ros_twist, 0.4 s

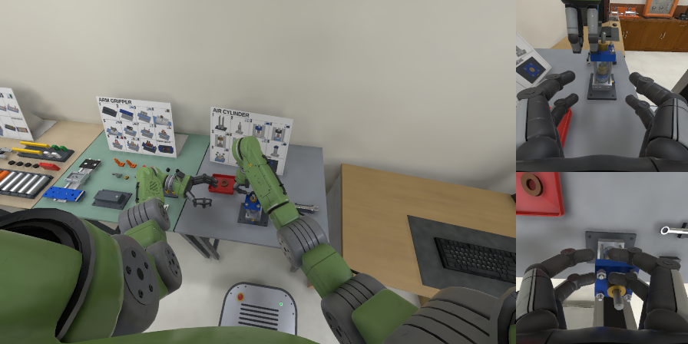R 502 106 151, 0 0 -100, 7 -100 0, 14, tips 19 -15 130, 18 15 131, -18 16 131, -18 -16 130. L 462 259 160, 0 -97 -26, -100 0 0, 72, tips 18 44 147, 18 -44 147, -18 -43 147, -18 44 146. Base. Camera 107 13 843, 58 8 -81, 14 -99 0

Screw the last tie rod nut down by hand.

right_twist: {linear: {x: -0.008, y: 0.019, z: 0.001}, angular: {x: -0.01, y: 0.01, z: 1.27}}
right_gripper: {position: 0.015}
right_thumb: {thumb_x: 0.000, thumb_y: 0.000, thumb_z: 0.000}
right_index: {index_x: 0.000, index_y: 0.000, index_z: 0.000}
right_middle: {middle_x: 0.000, middle_y: 0.000, middle_z: 0.000}
right_ring: {ring_x: 0.000, ring_y: 0.000, ring_z: 0.000}
left_twist: {linear: {x: 0.000, y: 0.000, z: 0.000}, angular: {x: 0.00, y: 0.00, z: 0.00}}
left_gripper: {position: 0.072}
left_thumb: {thumb_x: 0.000, thumb_y: 0.000, thumb_z: 0.000}
left_index: {index_x: 0.000, index_y: 0.000, index_z: 0.000}
left_middle: {middle_x: 0.000, middle_y: 0.000, middle_z: 0.000}
left_ring: {ring_x: 0.000, ring_y: 0.000, ring_z: 0.000}
cmd_vel: {linear: {x: 0.000, y: 0.000}, angular: {z: 0.000}}
